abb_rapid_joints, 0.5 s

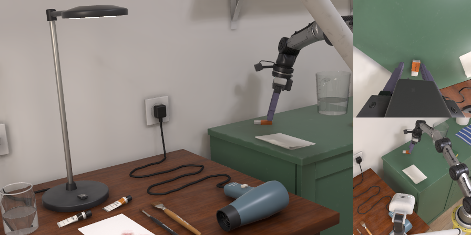R joints 18 70 0 37 15 66 111, 656 -149 28, 18 19 -97, -72 69 0, 46. Camera -466 920 399, 83 -51 -23, -54 -84 -5
MoveAbsJ [17.6,70.0,0.3,37.2,14.7,66.3,110.9], vmax, fine, tool0;
g_MoveTo 45.5;

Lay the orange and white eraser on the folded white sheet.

MoveAbsJ [17.5,70.7,0.7,37.1,15.0,65.4,110.7], vmax, fine, tool0;
